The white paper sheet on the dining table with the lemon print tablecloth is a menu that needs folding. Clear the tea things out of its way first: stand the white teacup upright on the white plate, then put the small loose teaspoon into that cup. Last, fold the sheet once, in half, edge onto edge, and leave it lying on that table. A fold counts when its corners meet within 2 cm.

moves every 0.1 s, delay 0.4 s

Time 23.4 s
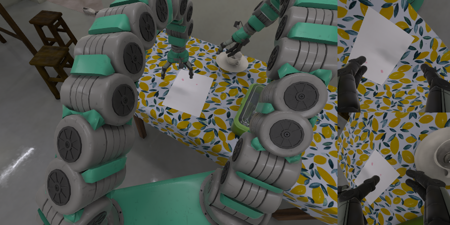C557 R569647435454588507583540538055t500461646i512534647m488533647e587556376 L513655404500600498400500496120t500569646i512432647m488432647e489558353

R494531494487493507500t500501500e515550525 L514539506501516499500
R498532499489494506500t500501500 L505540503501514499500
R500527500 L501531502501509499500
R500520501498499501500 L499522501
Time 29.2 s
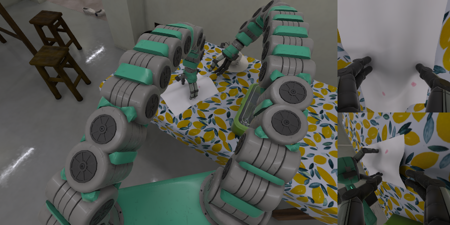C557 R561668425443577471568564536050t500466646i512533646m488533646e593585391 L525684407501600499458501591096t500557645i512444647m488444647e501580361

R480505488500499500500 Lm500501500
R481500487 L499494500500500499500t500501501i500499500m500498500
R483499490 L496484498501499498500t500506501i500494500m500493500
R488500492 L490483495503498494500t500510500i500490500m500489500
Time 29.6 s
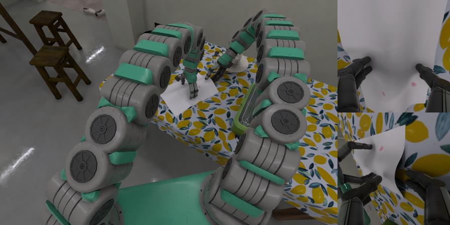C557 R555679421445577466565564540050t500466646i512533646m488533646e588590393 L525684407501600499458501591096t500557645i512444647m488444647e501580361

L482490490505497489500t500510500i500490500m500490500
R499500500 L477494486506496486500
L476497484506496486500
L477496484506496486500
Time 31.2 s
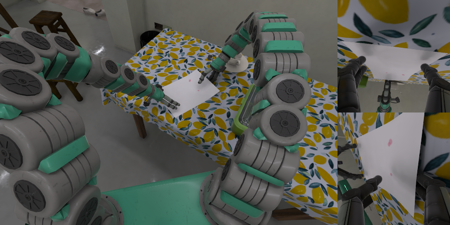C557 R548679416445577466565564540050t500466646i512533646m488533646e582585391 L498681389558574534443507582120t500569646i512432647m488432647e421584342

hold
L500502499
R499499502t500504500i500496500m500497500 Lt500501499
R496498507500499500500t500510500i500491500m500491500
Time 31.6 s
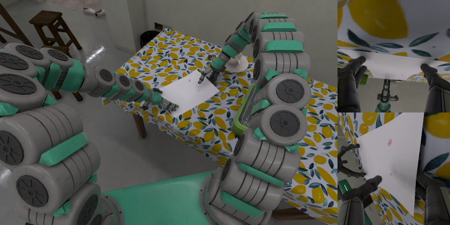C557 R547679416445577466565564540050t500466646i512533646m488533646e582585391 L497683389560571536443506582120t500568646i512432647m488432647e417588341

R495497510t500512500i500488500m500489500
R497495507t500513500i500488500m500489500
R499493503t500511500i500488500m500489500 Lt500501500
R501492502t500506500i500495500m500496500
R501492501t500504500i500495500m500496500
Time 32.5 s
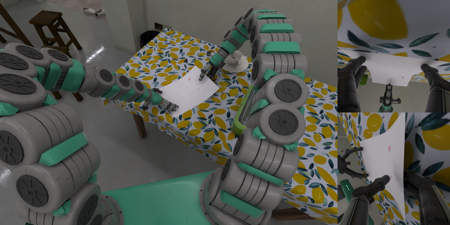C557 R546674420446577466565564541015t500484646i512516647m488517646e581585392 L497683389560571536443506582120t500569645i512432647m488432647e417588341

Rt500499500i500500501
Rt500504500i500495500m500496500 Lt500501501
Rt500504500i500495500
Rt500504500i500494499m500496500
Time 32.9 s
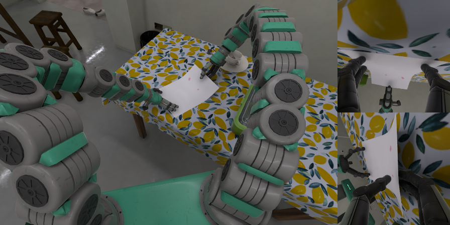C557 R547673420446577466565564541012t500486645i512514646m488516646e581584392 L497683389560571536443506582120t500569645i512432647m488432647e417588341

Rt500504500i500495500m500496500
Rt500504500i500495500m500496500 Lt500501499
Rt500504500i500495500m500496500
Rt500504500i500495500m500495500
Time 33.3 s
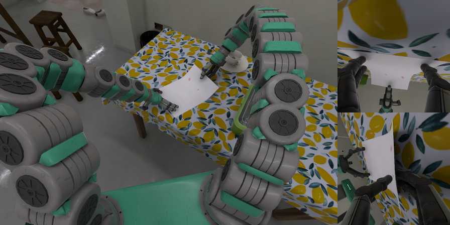C557 R547673420446577466565564541004t500490645i512510647m488512646e581584392 L497683389560571537443506582120t500569646i512432647m488432647e417588341

Rt500505500i500494500m500495500
Rt500505500m500495500
Rt500503499m500495500
Rt500502498i500496498m500494499
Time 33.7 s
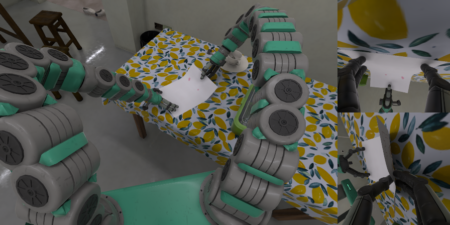C557 R547673420446577466565564541000t500493646i512506647m488508647e581584392 L497683389560571536443506582120t500569646i512432647m488432647e417588341

Rt500507497i500493497m500496498
hold
hold
hold
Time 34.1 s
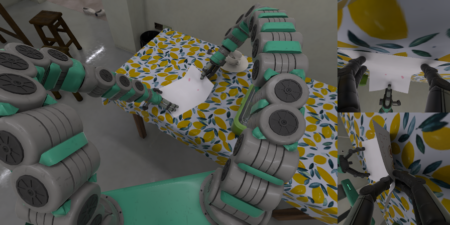C557 R547673420446577466565564541000t500493647i512504648m488504648e581584392 L497683389560571536443506582120t500569646i512432647m488432647e417588341

hold
Lt500501499
R499497500501499499500
R495491497504499494500
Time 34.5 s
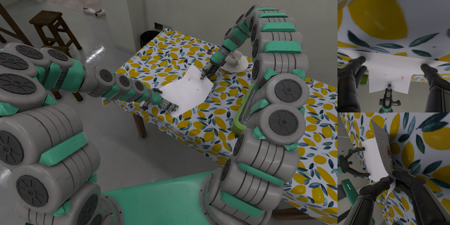C557 R547673420446577466565564541000t500494647i512504648m488506647e581584392 L497683389560571536443506582120t500569646i512432647m488432647e417588341

R491485495507500489500
R489481492508500487500
R488480492509500486500
R486479491509500485500 Lt500500501
R484480489509500485500
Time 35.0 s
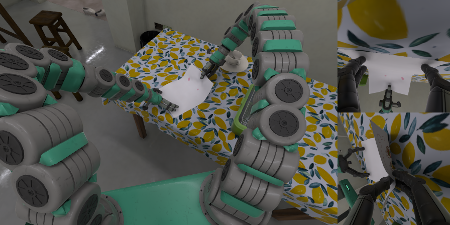C557 R545671419451581469568559544000t500494647i512504648m488506647e574575389 L497684389560571536443506582121t500569645i512432647m488432647e417588341

R483482489509500485500
R481484487509500485500e439477465
R478485486509500485500
R476488485509500485500
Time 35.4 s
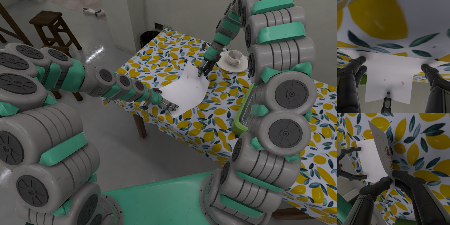C557 R539661416472594483579533551000t500494647i512504648m488505647e553557377 L497683389560572536443506582121t500570645i512432647m488432647e417588341

R472491483508500485500
R471495482509500485500
R469501481509500485500
R468505479508500486500
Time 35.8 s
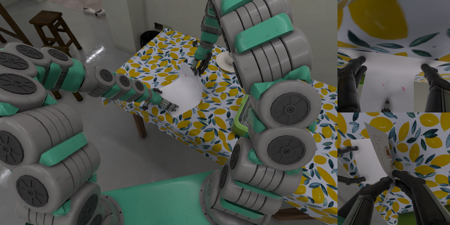C557 R532655411491599495584510554000t500494647i512504648m488505647e526549361 L497683389560572536443506582120t500569646i512432647m488432647e417588341

R467511480508500487500
R468516480508500487500e451523462 L499498499
R472521481506500490500e461519472 L493486495
R474523484505500493500e470517482 L486474491
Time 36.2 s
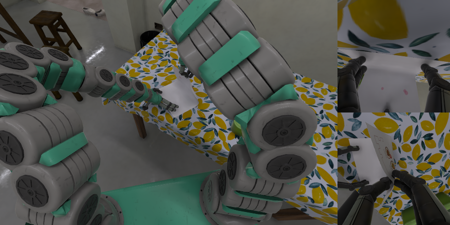C557 R519654402514599509583484553000t500494647i512504648m488506647e498552341 L497683389560572536443506582120t500569646i512432647m488432647e418588341

R480522487503500495500e477516488 L477470485
R486521491502500496500e484514494 L470472480499500500500
R489520493502500497500e487513498 L466473480
R491520494502500497500e488513499 L468474480
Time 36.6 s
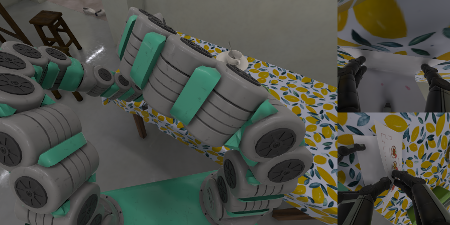C557 R507662394530593520579464550000t500494647i512504648m488506647e480561328 L495679387560572536443507582121t500570646i512432647m488432647e414582339

R494521495502500497500e489515501 L473479483
R495522497501500498500e491517501 L479484489499500500500
R496520498501500498500e492515502 L489492494
R497516498e494510503
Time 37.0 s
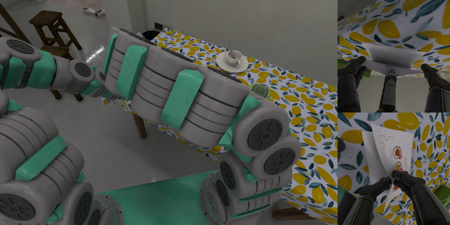C557 R500671390536590523576457548000t500494647i512504648m488506647e473567326 L482667379559572536442507581121t500570646i512432647m488432647e402571326

R499509498501500500500e497505502 L500501500500500500500
R500503499e499501501
hold
L500500500
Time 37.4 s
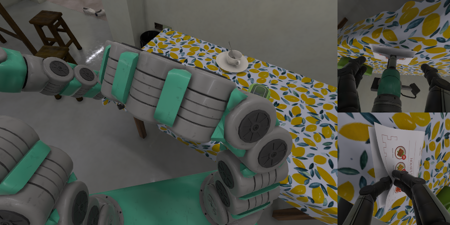C557 R498680389539588525575453548000t500494647i512504648m488506647e470574327 L475661375559572536442507581121t500570646i512432647m488432647e398567321

hold
hold
hold
hold
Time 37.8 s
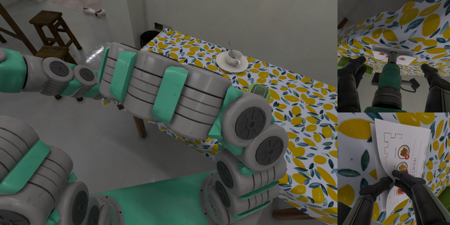C557 R498682389539588526575453547000t500494647i512504648m488505647e470574327 L475661375559572536442507581121t500570646i512432647m488432647e398567321

hold
R503499503495500506500t500505498i500496498m500498499
R506499504491500513500t500497499i500504499m500505500
R506500504491500516500t500487499i500514499m500514500
R505501503491499515500t500483499i500518499m500516500
R506501503490500515500t500486499
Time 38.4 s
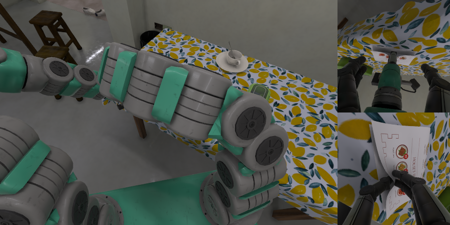C557 R498681389538589525575454548000t500494647i512504648m488505647e472572330 L475661375559572536442507581121t500570646i512432647m488432647e398567321

R506501503490500516500
R505502503490500516500m500503500
R505503503490500515500
R505503503491500515500
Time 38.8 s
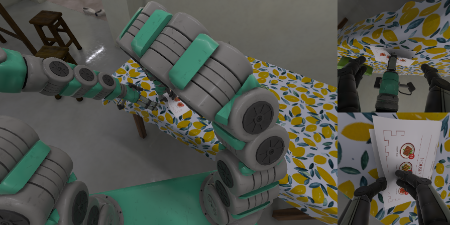C557 R500682390517598511582480553019t500481646i512517647m488518647e491561349 L475661375559572536442507581121t500570646i512432647m488432647e398567321

R504503503492500514500
R503503503493500511500
R503503502494500508500t500497500i500504500m500505500
R501502500497500505500t500492500i500512500m500513500
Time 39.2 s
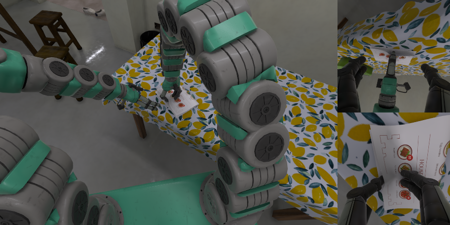C557 R502683391493600496584508554029t500476645i512523647m488522647e515559364 L475661375559572536442507581121t500570646i512432647m488432647e398567321

R499501499t500488500i500519500m500521500
R498500498500500499500t500490500i500521501m500522501
R497501497500500498500i500518501m500520501
R497503497501500498500i500514501m500516501
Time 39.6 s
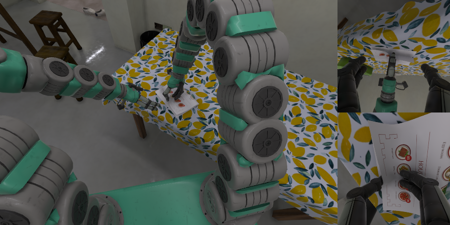C557 R503683392479597487582525552029t500474645i512521645m488520645e527561370 L475661375559572536442507581121t500570646i512432647m488432647e398567321

R497503497501500498500i500511501
R497503497501500498500
R497504497
R497504497500500499500i500506501m500507501
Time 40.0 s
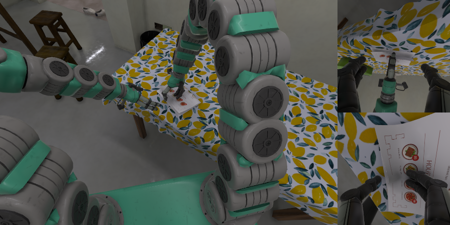C557 R502682392479597488582524552056t500464645i512537645m488536645e525560369 L475661375559572536442507581121t500570646i512432647m488432647e398567321

R497503497i500503501m500505501
Ri500501501m500502501
Ri500499501m500500501
Ri500497501m500498501
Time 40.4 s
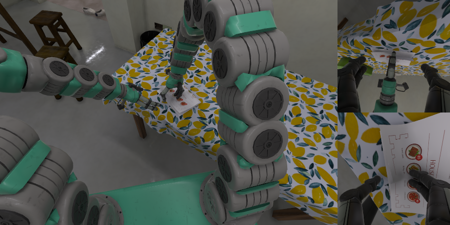C557 R501682391482598490582521553061t500463645i512542646m488542646e522559367 L475661375559572536442507581121t500570646i512432647m488432647e398567321

Ri500496501m500497501
Ri500495501m500496501
Ri500494501m500496501
Ri500494501m500496501
Rm500496501
Ri500496500m500497501
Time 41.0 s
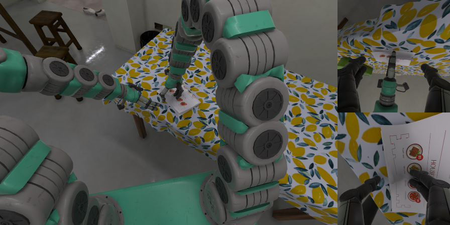C557 R500682391483598490583520553060t500463645i512541647m488541647e521559366 L475661375559572536442507581121t500570646i512432647m488432647e398567321

Ri500497500
Rm500498500
Rm500499500
hold
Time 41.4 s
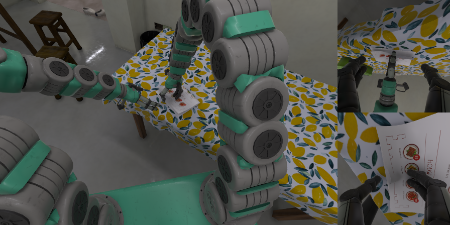C557 R500682391483598490583520553056t500463645i512536647m488536647e521559367 L475661375559572536442507581121t500570646i512432647m488432647e398567321

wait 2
R499490499i500500499m500501500
R500478500499499501500t500503500i500496499m500497500
R508475505496499505500t500505500i500494499m500494499
R517480511493498509500i500495500 L502500501
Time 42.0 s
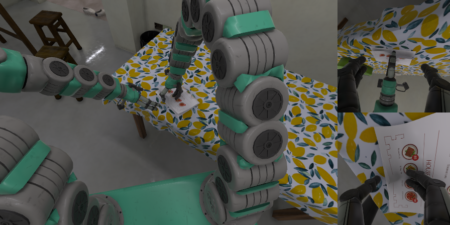C557 R500682391482598490583520553054t500463645i512535647m488535647e521559367 L475661375559572536442507581121t500570646i512432647m488432647e398567321

R521489514492497511500t500505500i500496500m500495500 L512504506500499500500
R523495517492497512500t500505500i500496500m500496500 L524507513500497500500
R523499515491497512500t500505500 L534510517500496500500
R523499515492497511500t500503500 L538511520500496500500
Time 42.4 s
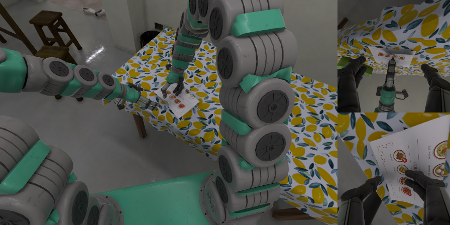C557 R503673392476596484580529553046t500467645i512530646m488530646e530555368 L475661375559572536442507581121t500570646i512432647m488432647e398567321

R520499512493498510500 L534509518501496500500
R515500509495498507500t500503500i500499500m500498500 L526506513501497500500
R508500505498499504500t500501500i500500501m500499500 L514503507
L505501502
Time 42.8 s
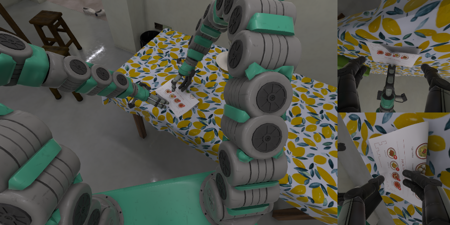C557 R513671399461587471571549552037t500472645i512526646m488527646e549562378 L488665382558572538438508578121t500570646i512432647m488432647e412569331

Rt500499500
hold
L500503500
L502514502
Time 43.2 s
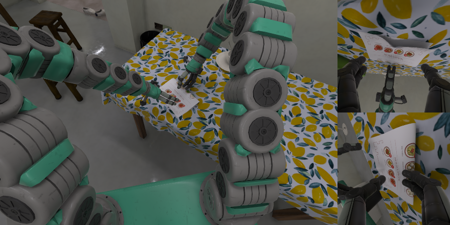C557 R517670401455583467566556550035t500474645i512526647m488526646e556566382 L496667386557572540436507577121t500570646i512432647m488432647e420570336

L506526503
L507529504
R500502500 L507526505
R500509500 L505523504
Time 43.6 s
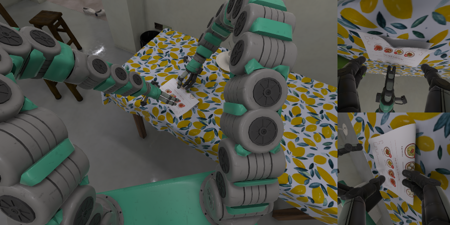C557 R517671401455583467566556550036t500473645i512526647m488526646e555566382 L496670386557572540436507577121t500570646i512432647m488432647e420573337

R500517499 L503517503
R501519499 L501508502
R501518499499501500500 L500503501
R500516500
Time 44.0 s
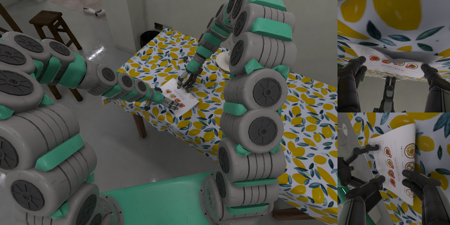C557 R517672402455583467566556550036t500473645i512526647m488526646e555567382 L499682387557572540436508577121t500570646i512432647m488432647e422584342

R500510500
R502492497i500500499
R506476492
R516478479i500501500
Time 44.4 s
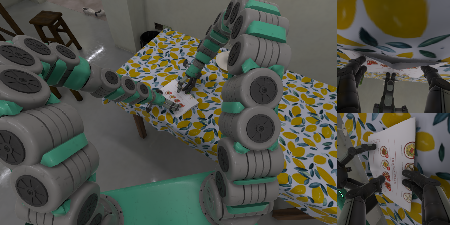C557 R517681401455582466566557549035t500473645i512525647m488526646e556574385 L499683388556572541436506577120t500569646i512432647m488432647e423585343

R524491467
R521504470
R514515480
R507521490
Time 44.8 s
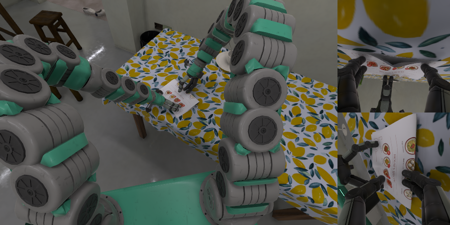C557 R521674397455583467567556549035t500473645i512526646m488525646e559567380 L499683388556572541436506577120t500569646i512432647m488432647e423585343

R502518498
R499499502
R496479507 Li500501500
R486478519 Lt500500499
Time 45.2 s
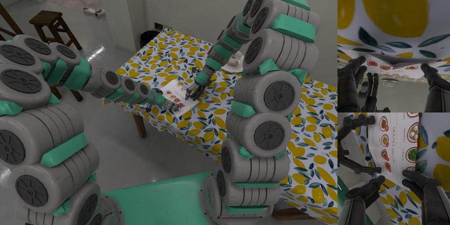C557 R528679387454583467566556549035t500473645i512526647m488525646e566568376 L499683388556572541436506577120t500569646i512432647m488432647e423585343

R477487531
R472495536
R471499539 Lt500499500
R471501537
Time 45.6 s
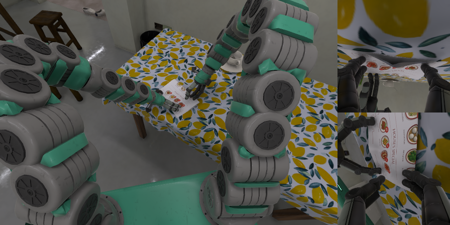C557 R525674391455583467567556549035t500473645i512526647m488525646e563565377 L499684388556572541436506577120t500569645i512432647m488432647e423585343

R474503535 Lt500499501
R481509526
R489519514
R496521506 Lt500499501
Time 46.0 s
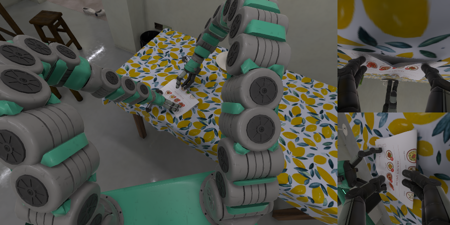C557 R512673408455583466566556549035t500473645i512526647m488525646e551571387 L499684388556572541436506577121t500569645i512432646m488432647e423586343

R499519501501500500500
R500512500
hold
Rm500503501
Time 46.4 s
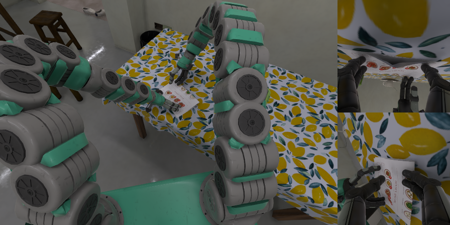C557 R507680415455583466566556549035t500473645i512526647m488525646e546579392 L499684388556572541436506577120t500569645i512432646m488432647e423585343

hold
R500500499t500497500i500507501m500507501 L500499500
R500487499t500492500i500514501m500514501 L499488499
R503473499500500500500t500487500i500521501m500522501 L496474498498500500500
R514465501501500498500t500486500i500517500m500517500 L486467492497500502500
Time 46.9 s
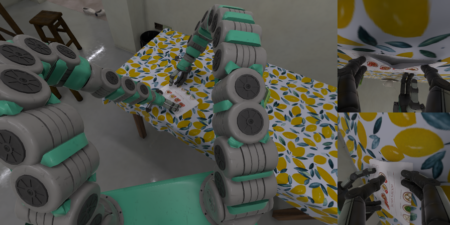C557 R507681416455583467566556550033t500473645i512523646m488523646e545581393 L499684388556572541436506577120t500569646i512432647m488432647e423585343

R526462503502500497500i500508500m500508500 L476466486496501504500t500501500
R531462504503500496500m500501500 L471468482496501505500i500499500
R533465503503500495500i500499500m500499500 L470468481495500506500
R533465504503500495500 L470469480495500506500
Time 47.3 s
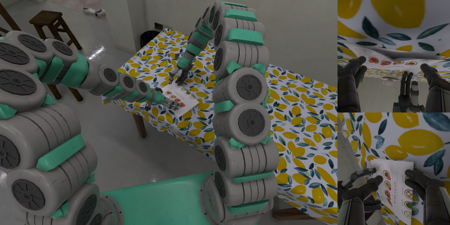C557 R510672416456584468567554550063t500461646i512542647m488542647e547573390 L496674386555573540436507576119t500568646i512432647m488432647e422575339

R532466504503500495500 L470469480495501506500
R525475503502500496500 L470470481495501506500i500501500
R518482502502500497500 L471471482495500506500
R509491501 L478478485495500505500
